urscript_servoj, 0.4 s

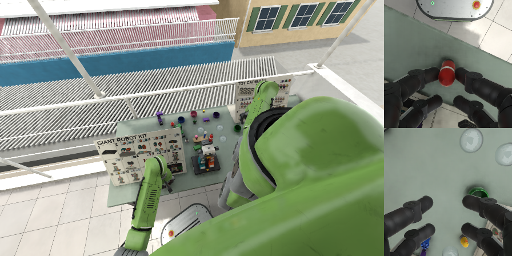R joints 58 -4 66 45 128 137 76, 322 -587 185, 0 0 -100, 99 -11 0, 32, tips 19 -24 146, 18 24 147, -18 23 146, -18 -24 147. L joints -41 -10 20 91 136 125 88, 339 -29 41, 0 0 -100, -2 100 0, 13, tips 19 14 147, 18 -16 147, -18 -14 147, -18 15 147. Torso joints 830. Base. Camera 93 -42 846, 48 -32 -82, -55 -84 0
servoj([1.0150, -0.0628, 1.1475, 0.7864, 2.2348, 2.3933, 1.3294]) # right
rq_move(190) # right
set_thumb([0.019, -0.024, 0.146]) # right
set_index([0.018, 0.024, 0.147]) # right
set_middle([-0.018, 0.023, 0.146]) # right
set_ring([-0.018, -0.024, 0.147]) # right
servoj([-0.7176, -0.1808, 0.3567, 1.5805, 2.3762, 2.1798, 1.5414]) # left
rq_move(228) # left
set_thumb([0.019, 0.014, 0.147]) # left
set_index([0.018, -0.016, 0.147]) # left
set_middle([-0.018, -0.014, 0.147]) # left
set_ring([-0.018, 0.015, 0.147]) # left
set_torso([0.830])
set_base([0.000, 0.000, 0.0000])

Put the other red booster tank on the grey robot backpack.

rq_move(189) # right
set_index([0.018, 0.025, 0.146]) # right
servoj([-0.7200, -0.1856, 0.3742, 1.5877, 2.3561, 2.2120, 1.5237]) # left
rq_move(255) # left
set_thumb([0.019, -0.012, 0.132]) # left
set_index([0.018, 0.020, 0.126]) # left
set_middle([-0.018, 0.020, 0.126]) # left
set_ring([-0.018, -0.020, 0.127]) # left
set_base([0.000, 0.000, 0.0001])
